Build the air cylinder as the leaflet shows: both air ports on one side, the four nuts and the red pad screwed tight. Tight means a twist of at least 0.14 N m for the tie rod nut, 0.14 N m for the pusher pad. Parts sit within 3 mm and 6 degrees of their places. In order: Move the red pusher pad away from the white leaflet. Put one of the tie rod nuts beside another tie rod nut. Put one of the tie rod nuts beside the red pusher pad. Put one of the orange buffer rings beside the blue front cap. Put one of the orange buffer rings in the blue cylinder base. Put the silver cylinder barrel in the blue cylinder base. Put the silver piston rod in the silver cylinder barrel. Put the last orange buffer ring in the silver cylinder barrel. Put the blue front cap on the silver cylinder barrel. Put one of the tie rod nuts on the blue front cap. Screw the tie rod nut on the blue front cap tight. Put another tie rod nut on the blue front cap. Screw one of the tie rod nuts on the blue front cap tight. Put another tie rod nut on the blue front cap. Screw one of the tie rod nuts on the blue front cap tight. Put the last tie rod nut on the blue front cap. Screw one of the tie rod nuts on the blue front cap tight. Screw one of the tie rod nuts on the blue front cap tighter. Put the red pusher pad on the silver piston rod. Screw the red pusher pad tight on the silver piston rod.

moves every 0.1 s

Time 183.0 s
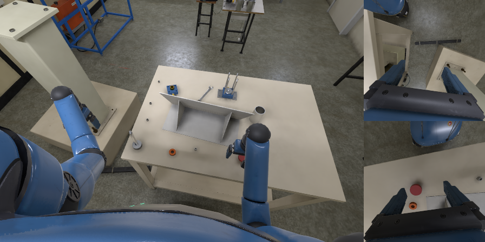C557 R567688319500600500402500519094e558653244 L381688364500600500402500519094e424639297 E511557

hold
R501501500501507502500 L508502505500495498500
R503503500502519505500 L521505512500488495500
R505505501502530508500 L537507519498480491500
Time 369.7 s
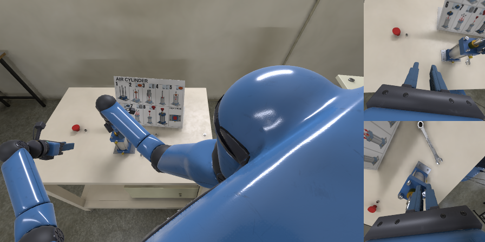C552 R426680366499600501568501427012e487637315 L372670347509582556599500484031e416627251 E452552

R502500495500553500500
R502500495500558500500
R501500495500558500500
R500500494500557500500
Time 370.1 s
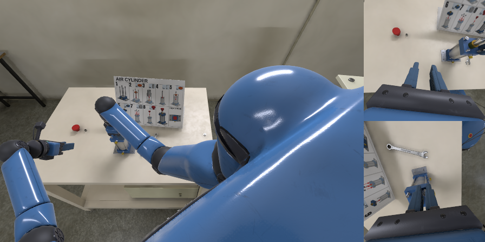C552 R427680364500600502484502401012e487638314 L372670347509582556599500484031e416627251 E452552

R499500495500558500500
R498500495499558500500
R498500496499558500500
R497500496500558500500
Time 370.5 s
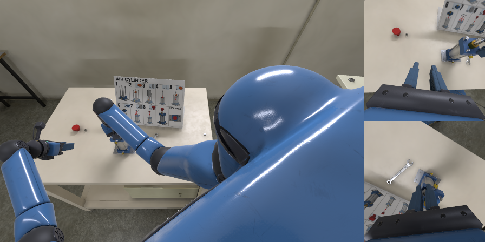C552 R426680362501600501413501451012e486638313 L372670347509582556599500484031e416627251 E452552

R497500497500558500500
R497500498500558501500
R497500499500558501500
R497500500499558500500
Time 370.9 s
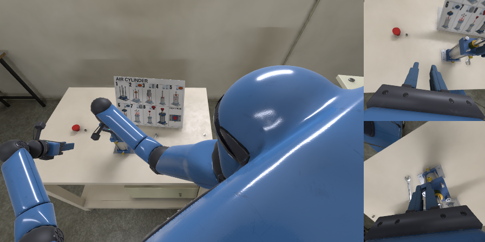C552 R424680362501600501407501537012e485637313 L372670347509582556599500484031e416627251 E452552

R498500500499545500500
R500500499500521500500
R501500498500505500500
hold
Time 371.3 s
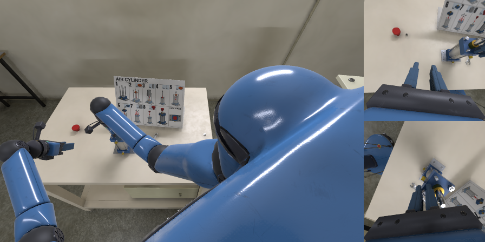C552 R423680363501600500430501571012e485636314 L372670347509582556599500484031e416627251 E452552

hold
R501500498500500500515
R501500498500500500506
hold
hold
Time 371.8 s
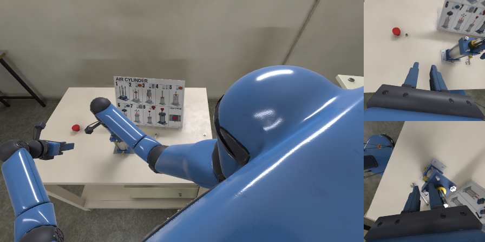C552 R423680362501600500430501572026e484637314 L372670347509582556599500484031e416627252 E452552

R497499497500492500500
R496499491499480500500
R498499488499466500500
R505499489500453500500
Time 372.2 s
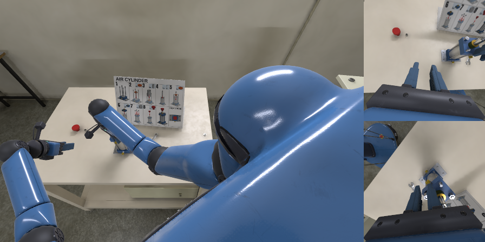C552 R422680359501600500412501548018e485637312 L372671347509582556599500484031e416627251 E452552

R510499492500445500500
R513500497500442500500
R513500503500442500500
R512500506500442500500
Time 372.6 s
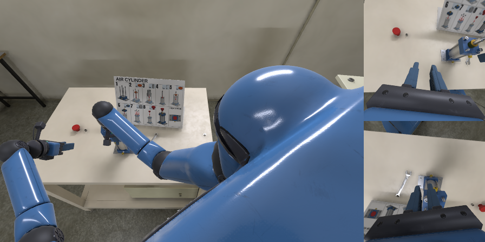C552 R427680358501600501407501464018e488640311 L372670347509582556599500484031e416627252 E452552

R510500509500442500500
R509500510500442499500
R506500510500442499500
R504500512500442500500
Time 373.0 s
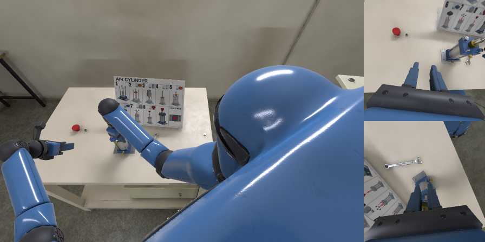C552 R431680361500600501460501409018e490641312 L372670347509582556599500484031e416627251 E452552

R500500513500442500500
R495499511500442500500
R491499507500448500500
R487500499500461500500
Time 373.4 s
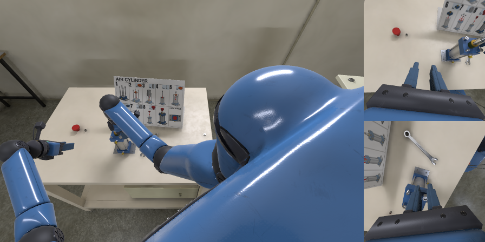C552 R429680367499600500553501415018e488638315 L372670347509582556599500484031e416627251 E452552

R488499495501475500500
R495499497501489500500
hold
R501500500
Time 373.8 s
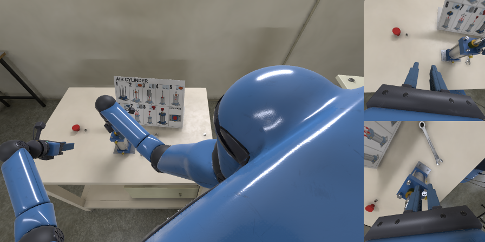C552 R426680366499600501571501429018e487637315 L372670347509582556599500484031e416628252 E452552

hold
hold
R500500500500500500482
hold
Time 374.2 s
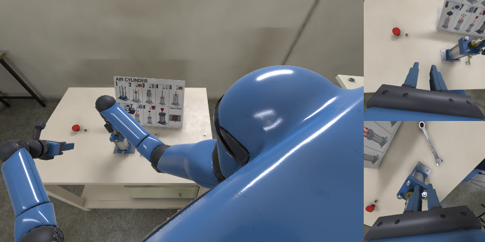C552 R426680366499600501570501429018e487637315 L372670347509582556599500484031e416627251 E452552

R500499499
hold
R501499498500504500500
R502499497500525500500
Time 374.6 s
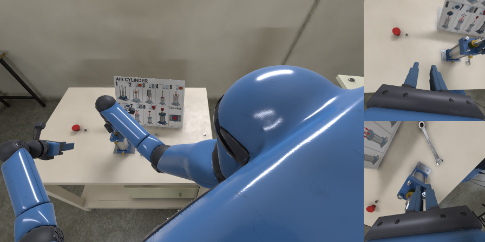C552 R426680366499600501570501428012e487637315 L372670347509582556599500484031e416627251 E452552

R503499495500547500500
R502499495500557500500
R501499494500558500500
R500499494500558501500
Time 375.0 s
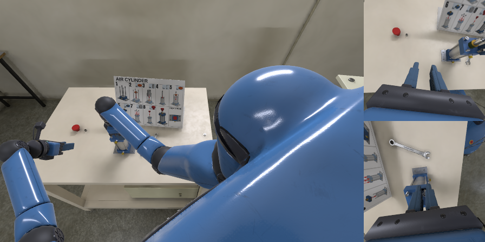C552 R427680364500600502495502400012e487638314 L372670347509582556599500484031e416627251 E452552

R500499495500558501500
R499500495499558500500
R498500495499558500500
R497500496500558500500
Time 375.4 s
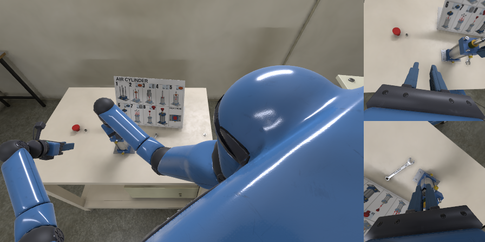C552 R426680363501600501419501441012e487638313 L372670347509582556599500484031e416627251 E452552

R497499497500558500500
R497499498500558500500
R497499499500558500500
R497499500500558500500
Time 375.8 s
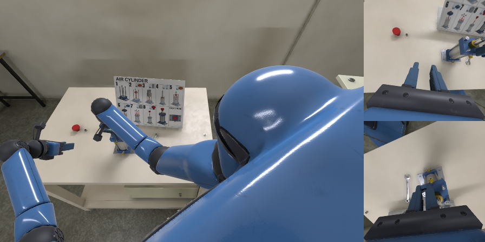C552 R424680362501600500404501526012e486637313 L372670347509582556599500484031e416627251 E452552

R498499501500554500500
R499499500500533500500
R501499499500512500500
hold
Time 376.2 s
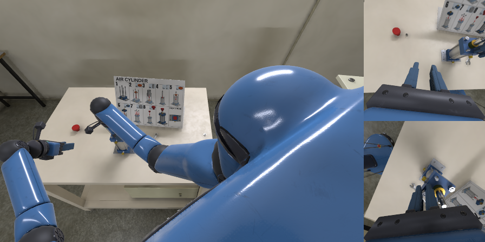C552 R423680363501600500430501571012e485636314 L372670347509582556599500484031e416627251 E452552

hold
R501499498500499500514
R501499498500499500506
hold
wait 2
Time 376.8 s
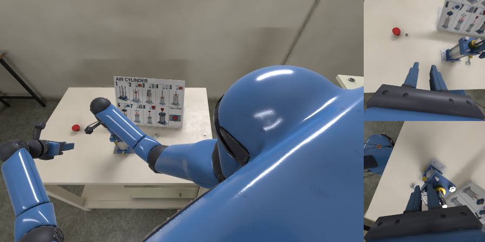C552 R423680362501600500430501571018e485636314 L372670347509582556599500484031e416627251 E452552

hold
R500500500500498500500
R497500495500487500500
R496500489500474500500
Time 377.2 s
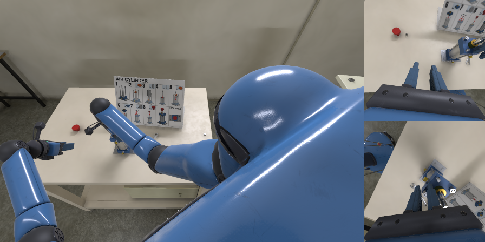C552 R422680361501600500424501565018e484637314 L372670347509582556599500484031e416627251 E452552

R501500488500459500500
R507499490500448500500
R512499495500443500500
R513500500500442500500
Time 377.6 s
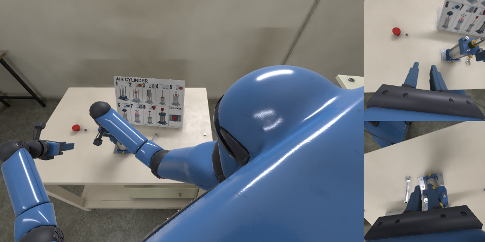C552 R425680358501600501400501496018e487640311 L372670347509582556599500484031e416627252 E452552

R513500504500442499500
R511500507500442499500
R509500509500442500500
R507500511500442500500
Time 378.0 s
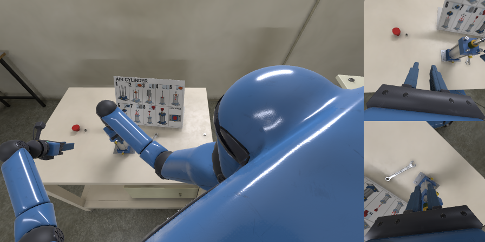C552 R429680360500600501432501427018e490641311 L372670347509582556599500484031e416627251 E452552

R505499512500442499500
R503499512500442499500
R498499512500442500500
R493499510500444500500
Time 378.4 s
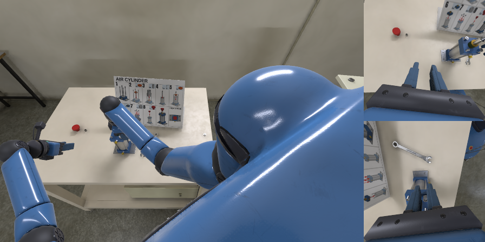C552 R431680366499600501526501403018e489639314 L372670347509582556599500484031e416627252 E452552

R489499503500455500500
R487500496500467500500
R492500496500482500500
R497499498
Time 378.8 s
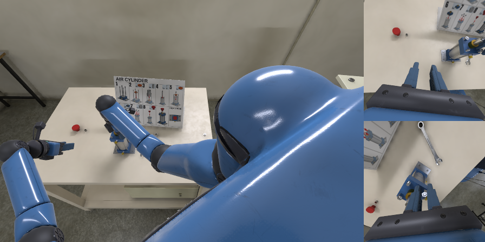C552 R426680366499600500570501429018e487637315 L372670347509582556599500484031e416627251 E452552

R500499499
hold
hold
hold
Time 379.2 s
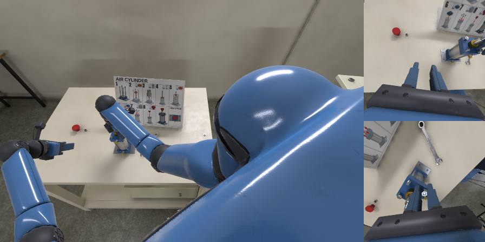C552 R426680366499600500570501429018e486637315 L372670347509582556599500484031e416627251 E452552

R500500500500500500482
hold
hold
hold
hold
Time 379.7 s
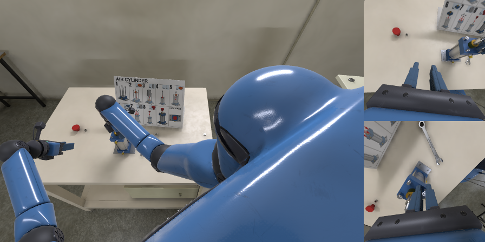C552 R426680366499600500570501429012e487637315 L372670347509582556599500484031e416627251 E452552

R501499499
hold
hold
R502499498500513500500
R503499497500537500500
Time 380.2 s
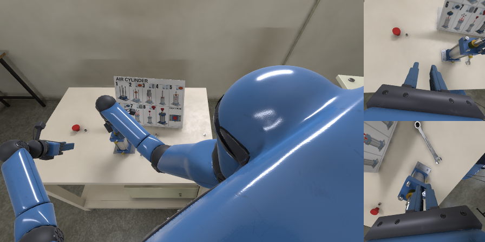C552 R426680366499600500564501423012e487637315 L372670347509582556599500484031e416627251 E452552

R503499496500553500500
R503499495500558500500
R502499495500558500500
R501499495500558500500
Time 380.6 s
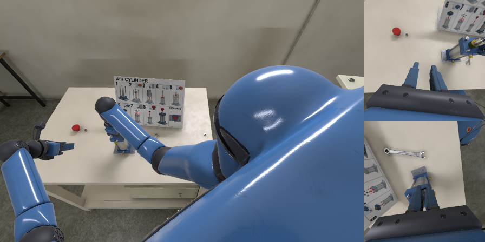C552 R427680364500600501485501401012e488638313 L372670347509582556599500484031e416627251 E452552

R500499495500558500500
R499499495500559500500
R498499496500559500500
R497499496499558500500
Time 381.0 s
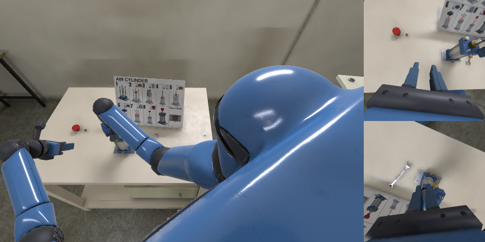C552 R425680362501600501408501461012e487638313 L372670347509582556599500484031e416627251 E452552

R497499497499558500500
R497499498500558500500
R497499499500558500500
R497499500500559500500
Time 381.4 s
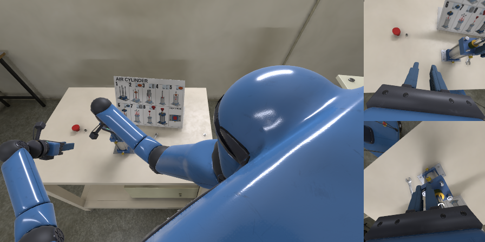C552 R424680362501600500412501547012e485637314 L372670347509582556599500484031e416627251 E452552

R498500500500545500500
R500499499500521500500
hold
hold
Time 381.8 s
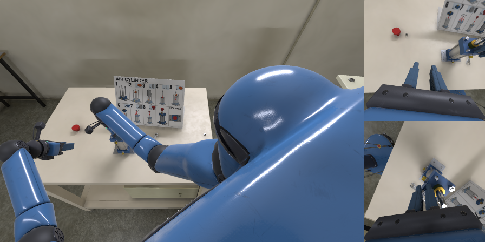C552 R423680363501600500430501571012e485636314 L372670347509582556599500484031e416627251 E452552

R501499498500500500514
R501499498500500500506
hold
hold
R500499499
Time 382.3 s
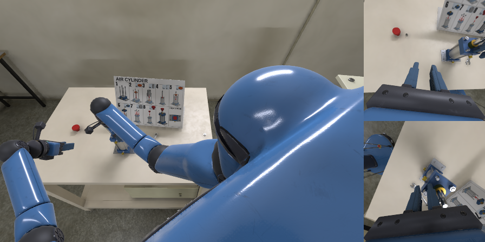C552 R423680363501600500430501571018e485636314 L372670347509582556599500484031e416627251 E452552

hold
R499500500500498500500
R497500494500487500500
R496500488500474500500
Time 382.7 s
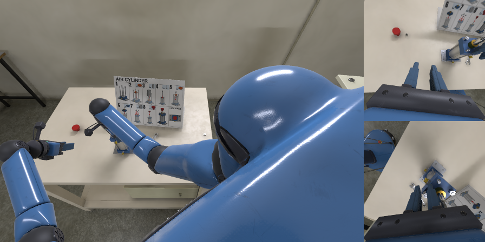C552 R422680361501600500420501560018e484637314 L372670347509582556599500484031e416627251 E452552

R502499488500460500500
R508499491500448500500
R512500495500443500500
R513500500500442500500
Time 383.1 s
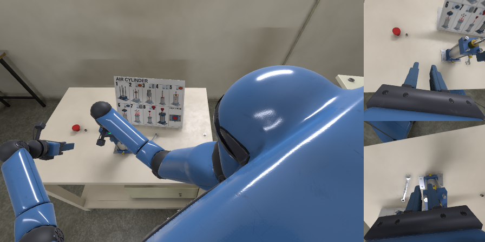C552 R425680358501600501400501497018e487640311 L372670347509582556599500484031e416627252 E452552

R513500505499442500500
R511500507500442499500
R509500509500442500500
R508500510500442500500
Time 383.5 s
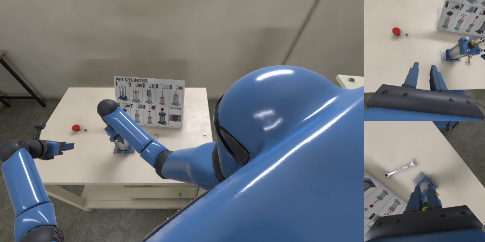C552 R430680360500600501440501420018e490641311 L372670347509582556599500484031e416627251 E452552

R505500512500442500500
R502500512500442500500
R497499512501442500500
R493499510501444500500
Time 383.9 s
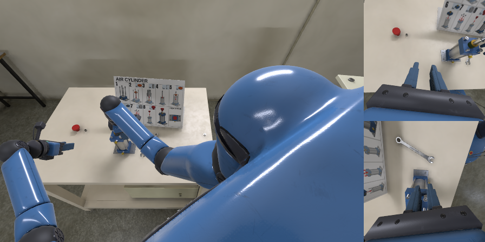C552 R430680366499600501535501406018e490640314 L372670347509582556599500484031e416627251 E452552

R489500503500454500500
R487500496500467500500
R492499495501482500500
hold
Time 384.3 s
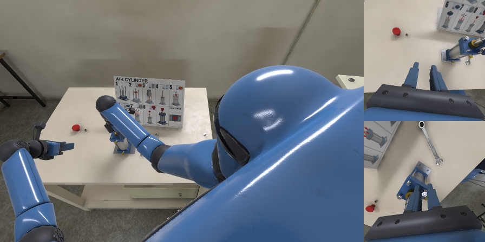C552 R426681366499600501571501429018e487637315 L372670347509582556599500484031e416627251 E452552

hold
hold
hold
hold
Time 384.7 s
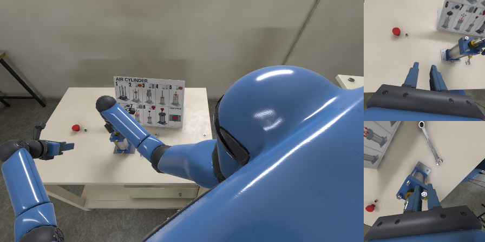C552 R426680366499600501570502429018e487638315 L372670347509582556599500484031e416627251 E452552

R500500500500500500482
hold
hold
hold
